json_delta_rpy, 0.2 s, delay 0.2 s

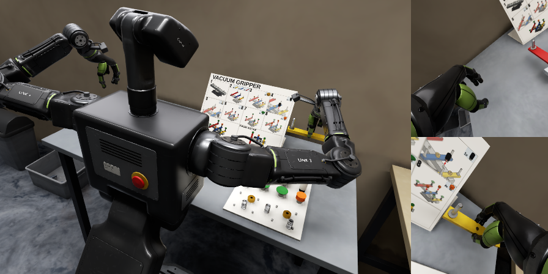R 616 -375 138, 0 -1 -100, 100 1 0, 25, tips 15 24 124, 23 64 125, 7 64 125, -10 42 56, -22 42 51. L 329 421 265, 0 0 -100, -100 0 0, 42, tips 15 -19 124, 23 -76 125, 6 -76 125, -10 -40 66, -21 -39 59. Base. Camera -411 -358 660, 77 35 -53, 44 -89 6

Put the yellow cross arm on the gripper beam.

{"right": {"position": {"x": -26.8, "y": 28.0, "z": 2.5}, "rotation": {"roll": 0.4, "pitch": 0.1, "yaw": 8.1}, "grip": 0.11}}
